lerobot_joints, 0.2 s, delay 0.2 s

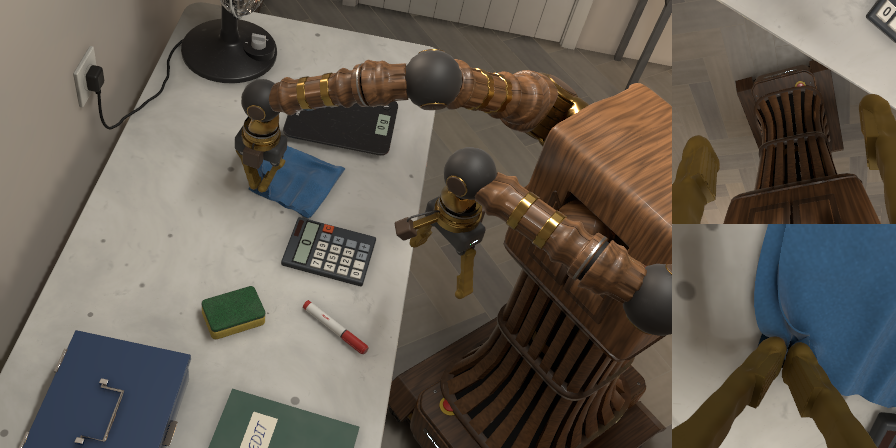R joints 124 2 -43 76 39 -62 96, 506 -468 763, -1 0 -100, -57 82 0, 1. L joints 120 1 86 75 119 95 -106, 426 -62 920, 0 0 -100, 0 -100 0, 100. Torso joints 166. Camera 1096 444 1965, -42 -48 -77, -82 56 10
{"right_j1.pos": 124.2, "right_j2.pos": 2.1, "right_j3.pos": -43.5, "right_j4.pos": 75.9, "right_j5.pos": 39.2, "right_j6.pos": -62.2, "right_j7.pos": 95.7, "right_grip.pos": 1, "left_j1.pos": 120.2, "left_j2.pos": 0.9, "left_j3.pos": 86.3, "left_j4.pos": 74.5, "left_j5.pos": 119.0, "left_j6.pos": 94.9, "left_j7.pos": -106.1, "left_grip.pos": 100, "t1.pos": 166.0}

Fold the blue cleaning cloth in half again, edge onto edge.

{"right_j1.pos": 123.9, "right_j2.pos": 2.2, "right_j3.pos": -43.3, "right_j4.pos": 75.9, "right_j5.pos": 39.3, "right_j6.pos": -61.8, "right_j7.pos": 95.7, "right_grip.pos": 0, "left_j1.pos": 120.2, "left_j2.pos": 0.9, "left_j3.pos": 86.3, "left_j4.pos": 74.5, "left_j5.pos": 119.0, "left_j6.pos": 94.9, "left_j7.pos": -106.1, "left_grip.pos": 100, "t1.pos": 166.0}
